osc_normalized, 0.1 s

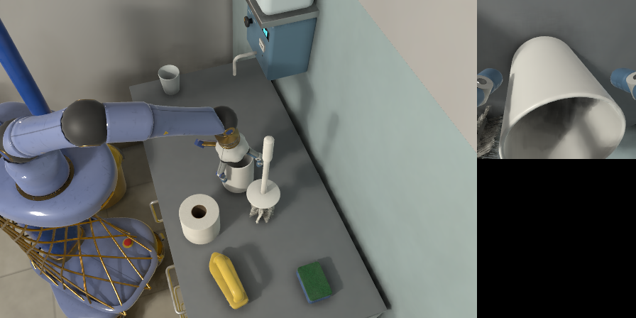R 515 302 103, 5 22 -97, 19 96 23, 112, tips 0 -64 147, 56 32 147, -55 32 147. Camera 831 -326 1161, -25 50 -83, 89 45 0

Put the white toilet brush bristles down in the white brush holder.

[-0.003, -0.008, 0.040, 0.000, 0.000, 0.000, -0.60, 0.000, -0.012, 0.000, 0.009, 0.011, 0.001, -0.010, 0.009, 0.000]
